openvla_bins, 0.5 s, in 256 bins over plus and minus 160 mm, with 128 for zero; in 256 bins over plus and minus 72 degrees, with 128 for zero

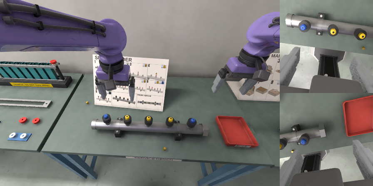R 338 -14 484, 0 69 72, 100 6 -5, 94. L -80 10 469, 0 69 72, 100 7 -7, 94. Base. Head 5 46. Camera 627, 0 -69 -72

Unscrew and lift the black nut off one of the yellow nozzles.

128 128 128 128 128 128 255 129 132 132 128 144 145 255 128 128 128 128 128
